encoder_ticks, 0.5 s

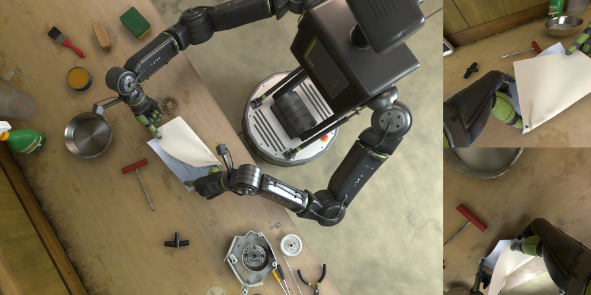R joints 74 22 -44 53 -100 102 -69, 609 -120 47, -8 90 -42, 3 -42 -91, 0, tips 17 44 126, 16 57 127, 6 45 62, -10 43 56, -22 42 51. L joints 56 27 -46 101 44 -80 60, 559 56 11, -1 -40 -92, -100 -1 1, 68, tips 16 8 123, 15 -106 123, 6 -44 75, -10 -40 66, -21 -39 60. Torso joints 345. Camera 534 141 1072, -7 -11 -99, -85 53 0
2895,2294,1549,2646,909,3207,1262,0,17,44,126,16,57,127,6,45,62,-10,43,56,-22,42,51,2690,2357,1521,3195,2551,1139,2733,68,16,8,123,15,-106,123,6,-44,75,-10,-40,66,-21,-39,60,345

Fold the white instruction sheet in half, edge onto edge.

2880,2285,1538,2625,907,3193,1218,0,16,61,119,19,39,120,6,45,62,-10,43,56,-21,41,51,2684,2358,1516,3199,2543,1144,2733,65,11,7,123,15,-101,125,6,-44,75,-10,-41,67,-21,-39,60,345
